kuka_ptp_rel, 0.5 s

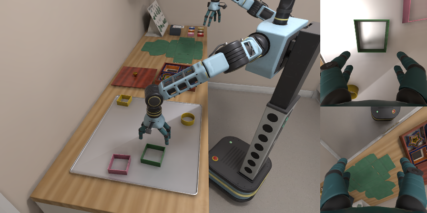R joints 96 30 -68 73 -92 115 133, 540 -179 1161, 0 0 -100, 0 100 0, 112, tips 19 -66 131, 19 66 131, -19 66 131, -19 -66 131. L joints 38 113 -80 70 -54 62 -21, 183 728 937, 1 -1 -100, 87 50 0, 101, tips 19 59 131, 19 -59 131, -19 -58 131, -19 58 131. Torso joints 729. Base. Camera -263 1132 1589, 56 -55 -63, -70 -71 0

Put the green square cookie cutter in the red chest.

R: PTP_REL {A1 -0.02, A2 0.08, A3 0.02, A4 0.06, A5 0.01, A6 -0.01, A7 -0.02}
L: PTP_REL {A1 1.61, A2 -6.56, A3 -6.04, A4 -13.09, A5 5.37, A6 0.66, A7 -8.91}
L: GRIP(101.4)
